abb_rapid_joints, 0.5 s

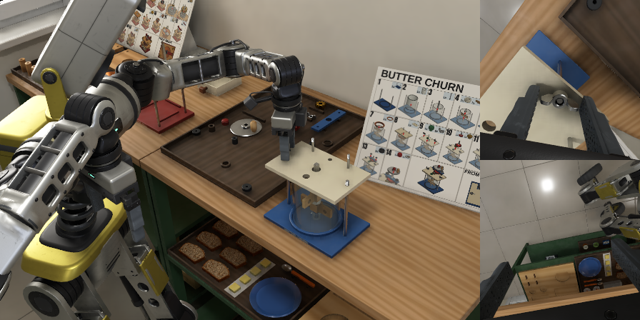R joints 117 57 -71 131 -50 109 -162, 249 -198 332, 0 0 -100, -91 41 0, 110. L joints 72 60 -59 111 87 -107 52, 408 282 183, 0 0 -100, -7 100 0, 46. Torso joints 444. Base. Camera 756 -806 970, -33 75 -58, 93 35 -7
T_ROB_R: MoveAbsJ [116.6,57.2,-70.7,131.2,-49.6,109.4,-162.2], vmax, fine, tool0;
T_ROB_R: g_MoveTo 110.0;
T_ROB_L: MoveAbsJ [72.3,60.2,-59.4,110.6,87.2,-107.2,51.7], vmax, fine, tool0;
T_ROB_L: g_MoveTo 46.0;
Set_torso [444.2];
Set_base [0.0,0.0,0.0];

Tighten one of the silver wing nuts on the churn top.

T_ROB_R: MoveAbsJ [116.6,57.2,-70.8,131.2,-49.6,109.4,-162.2], vmax, fine, tool0;
T_ROB_L: MoveAbsJ [72.2,60.2,-59.5,110.7,87.0,-107.0,51.8], vmax, fine, tool0;
T_ROB_L: g_MoveTo 36.3;
